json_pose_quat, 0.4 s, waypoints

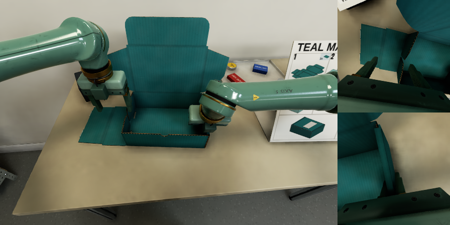R 513 -114 18, 33 0 -94, -3 -100 -1, 9. L 526 169 94, 0 -3 -100, -3 -100 3, 85. Base. Head 0 50. Camera 202 0 455, 64 0 -77, 0 -100 0
{"right": {"position": [0.513, -0.114, 0.018], "rotation": [0.000, -0.985, 0.015, -0.170], "gripper": 0.009}, "left": {"position": [0.526, 0.169, 0.094], "rotation": [0.013, 1.000, -0.013, 0.000], "gripper": 0.085}, "base": [0.000, 0.000, 0.000], "head": [0.001, 0.873]}

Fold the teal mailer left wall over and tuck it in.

{"right": {"position": [0.513, -0.113, 0.007], "rotation": [0.000, -0.984, 0.014, -0.177], "gripper": 0.008}, "left": {"position": [0.527, 0.235, 0.070], "rotation": [0.019, 1.000, -0.013, 0.000]}}
